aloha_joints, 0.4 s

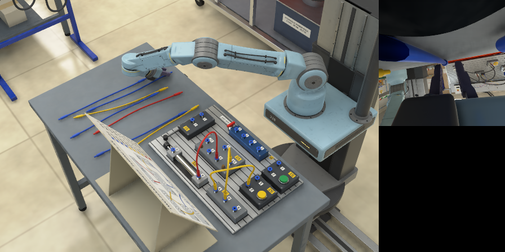R joints 34 69 -25 52 -52 120 -87, 410 -470 19, -77 5 -64, -6 -100 0, 24. Torso joints 455. Base. Camera 1202 881 1398, -37 -56 -74, -80 60 -5
[0.598, 1.211, -0.444, 0.908, -0.913, 2.092, -1.513, 0.33, 0.455, 0.000, 0.000, 0.000]

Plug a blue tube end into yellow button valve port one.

[0.600, 1.220, -0.441, 0.906, -0.906, 2.081, -1.501, 0.00, 0.455, 0.000, 0.000, 0.000]
